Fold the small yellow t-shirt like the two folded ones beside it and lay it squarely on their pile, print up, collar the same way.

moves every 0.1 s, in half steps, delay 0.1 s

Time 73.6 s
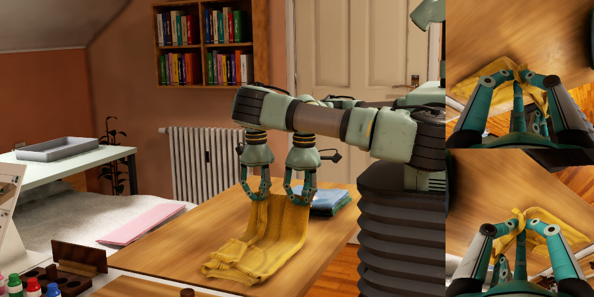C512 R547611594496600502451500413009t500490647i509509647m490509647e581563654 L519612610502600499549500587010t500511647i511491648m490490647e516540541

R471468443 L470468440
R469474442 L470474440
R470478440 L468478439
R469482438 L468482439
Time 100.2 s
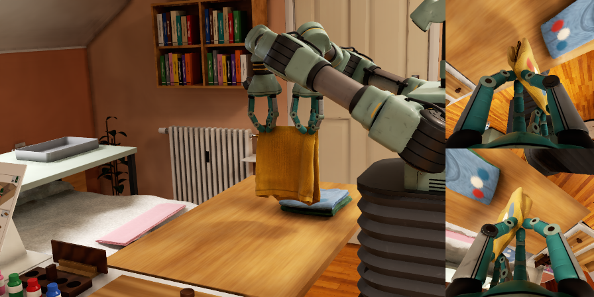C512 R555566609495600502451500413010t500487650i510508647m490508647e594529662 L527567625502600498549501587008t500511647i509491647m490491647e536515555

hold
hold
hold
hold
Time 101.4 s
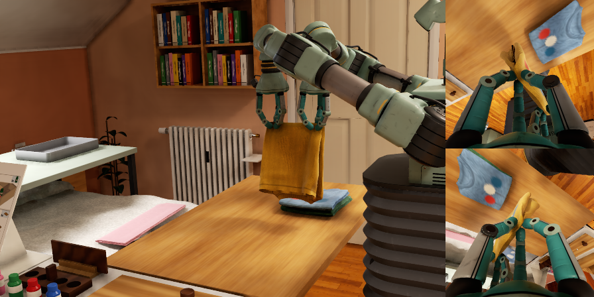C512 R563566623495600503451500413010t500487650i510508647m490508647e602529674 L535567639502600499549500587008t500511647i509491647m490491647e544515568

B500437501
B500435500
B500433500
B500433500
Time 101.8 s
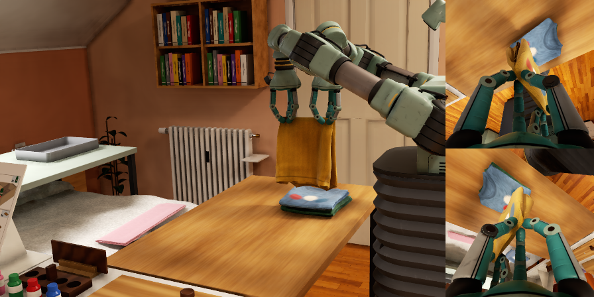C512 R576566648495600502451500413010t500487650i510508647m490508647e616529701 L549567664502600499549500587008t500511647i509491647m490491647e559515595

B500434500
B499437500
B499442500
B500448500
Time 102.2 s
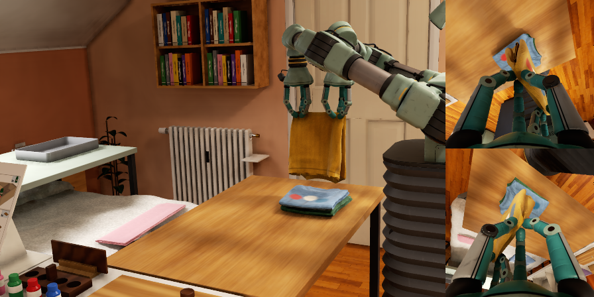C512 R588566669495600502451500413010t500487650i510508647m490508647e626529718 L560567684502600498549501587008t500511647i509491647m490491647e568515612

B500456500
B500465501
B500474500
B500484500
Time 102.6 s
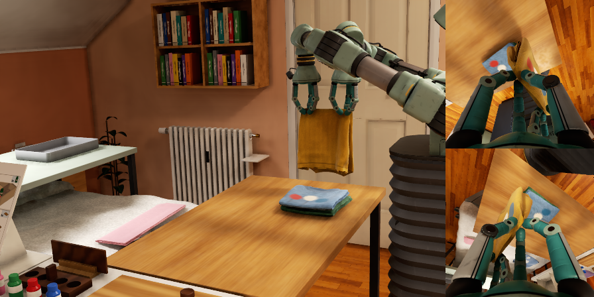C512 R596566683495600502451500413010t500487650i510508647m490508647e634529734 L568567699502600498549501587008t500511647i509491647m490491647e577515628

hold
hold
hold
hold
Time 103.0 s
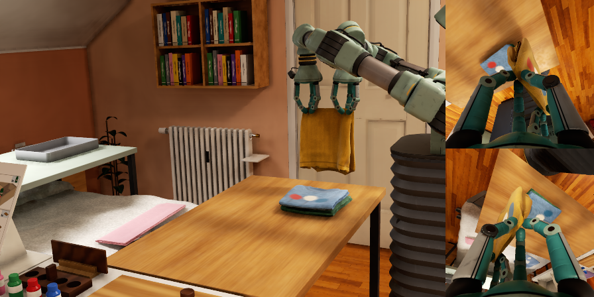C512 R597566685495600503451500413010t500487650i510508647m490508647e636529738 L569567700502600499549500587008t500511647i509491647m490491647e579515631

hold
hold
hold
R500498496
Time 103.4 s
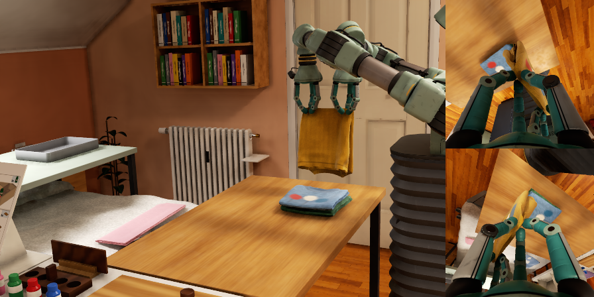C512 R597566685495600502451500413010t500487650i510508647m490508647e637529738 L570567701502600498549500587008t500511647i509491647m490491647e579515632

hold
hold
hold
hold
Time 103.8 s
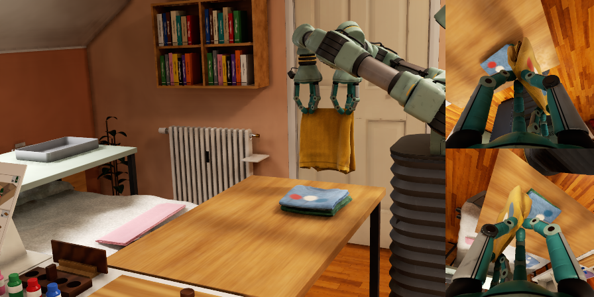C512 R597566685495600502451500413010t500487650i510508647m490508647e637529738 L569567700502600499549500587008t500511647i509491647m490491647e579515632

hold
hold
hold
hold
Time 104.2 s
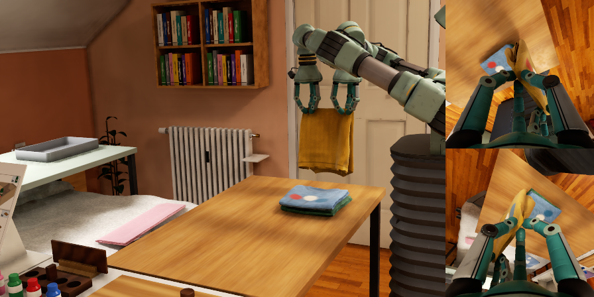C512 R597566685495600502451500413010t500487650i510508647m490508647e637529738 L570567701502600498549500587008t500511647i509491647m490491647e579515632

hold
hold
hold
hold
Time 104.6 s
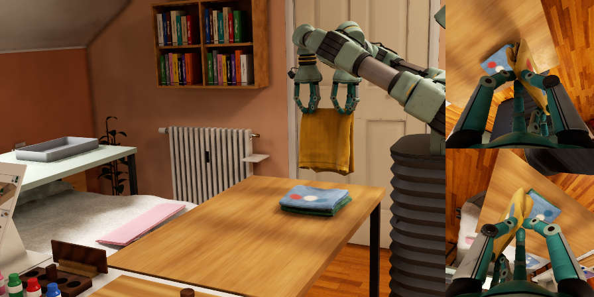C512 R597566685495600502451500413010t500487650i510508647m490508647e637529738 L570567700502600498549500587008t500511647i509491647m490491647e579515632

hold
hold
hold
hold
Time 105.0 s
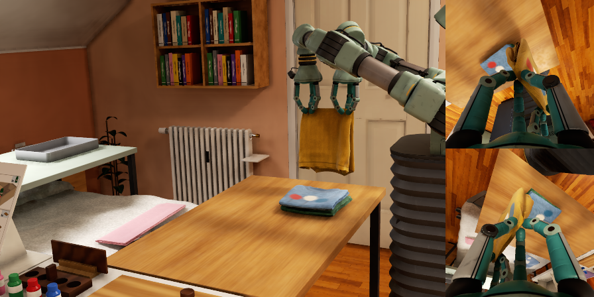C512 R597566685495600502451500413010t500487650i510508647m490508647e637529738 L570567700502600498549500587008t500511647i509491647m490491647e579515632

hold
hold
hold
hold
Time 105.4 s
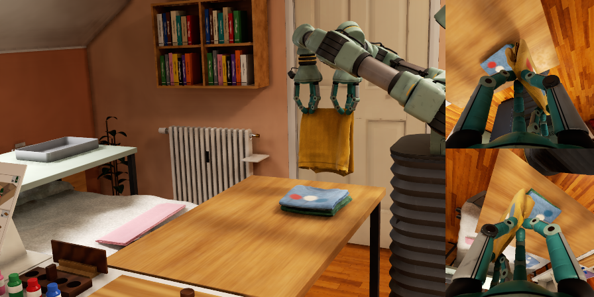C512 R597566685495600502451500413010t500487650i510508647m490508647e637529738 L570567701502600498549500587008t500511647i509491647m490491647e579515632

hold
hold
hold
hold
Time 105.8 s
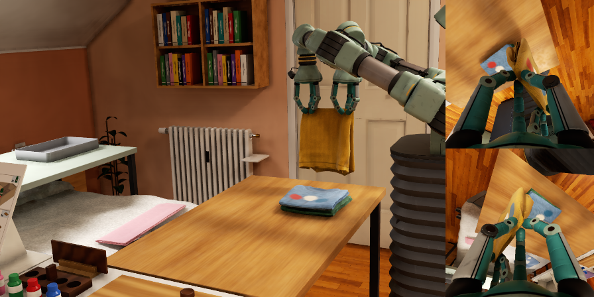C512 R597566685495600502451500413010t500487650i510508647m490508647e637529738 L570567700502600498549500587008t500511647i509491647m490491647e579515632

R503498499 L504498498
R505500503 L506500501
R511506509 L511504509
R514510515502500501500 L514510515
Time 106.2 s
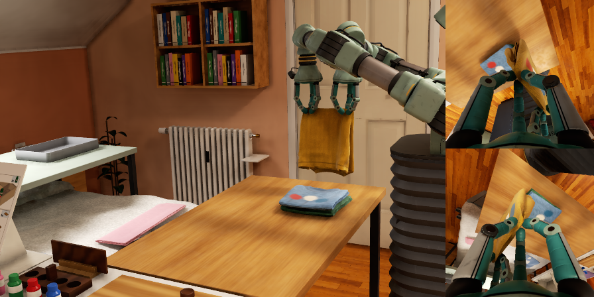C512 R597566686495600502451500413010t500487650i510508647m490508647e637529738 L570567701502600499549500587008t500511647i509491647m490491647e580515632

R520516521 L520516521
R521522527502500504500 L522522525
R521528527 L522528525
R519534523 L519532523
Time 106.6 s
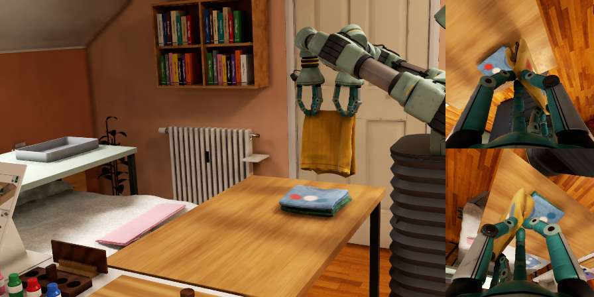C512 R600570690494600503451500413010t500487650i510508647m490508647e641532742 L573570705502600498549500587008t500511647i509491647m490491647e582518636

R516540516502500501500 L514538515503500499500
R510544511 L510544511
R506546506504500500500 L507548504504500498500
R503546499505500499500 L504546500504500498500
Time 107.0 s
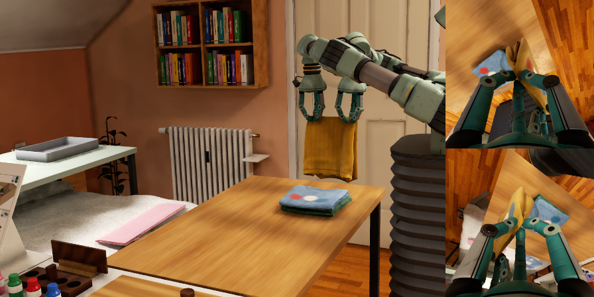C512 R602576693493600504451500413010t500487650i510508647m490508647e643536745 L575576708502600499549500587008t500511647i509491647m490491647e582521638

R497542489505500499500 L497544489505500499500
R490538478507500497500 L491538476507500497500
R484530465507500497500 L483530462507500497500
R479524457508500495500 L478522454508500495500
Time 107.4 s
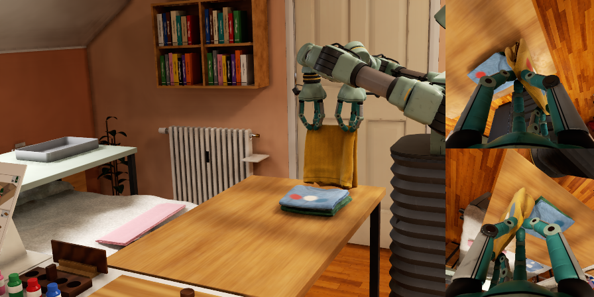C512 R601583691495600507451504413010t500487650i510508647m490508647e640540743 L574584706504600502549497587008t500511647i509491647m490491647e576526634

R477516452508502495500 L476516451508500495500
R476512451508502495500 L476512451508500495500
R476508451508502498500 L476510451508500495500
R476508451508500498500 L477508449508500495500
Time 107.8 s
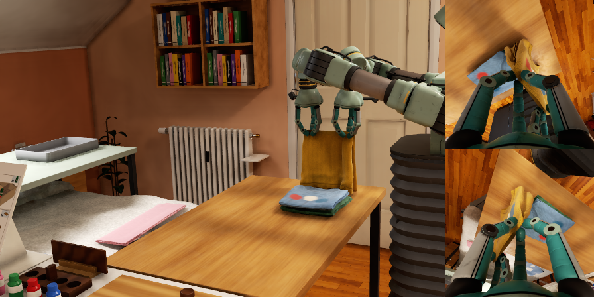C512 R597586684498599511451509413010t500487650i510508647m490508647e632540737 L570586699506600506549492587008t500511647i509491647m490491647e568527625

R477510452509500496500 L477508452509500496500
R476512451508500495500 L477510452509500496500
R477514452508500495500 L477514452509500496500
R476516453508500495500 L477516452509500493500
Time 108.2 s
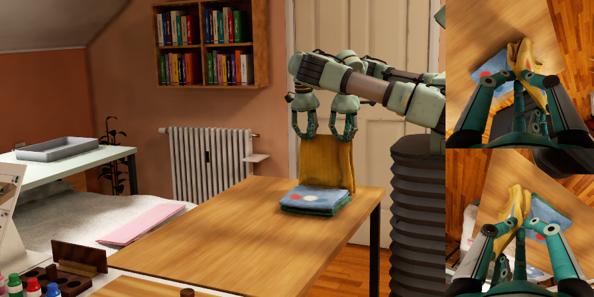C512 R594588678500599515451513414010t500487650i510508647m490508647e626539731 L566588693508599510549487587008t500511647i509491647m490491647e563528618

R478518454508500498500 L476518453508500495500
R479520457508500498500 L477520456508500495500
R479522457507500497500 L479522457507500497500
R480524460507500497500 L481524458505500496500
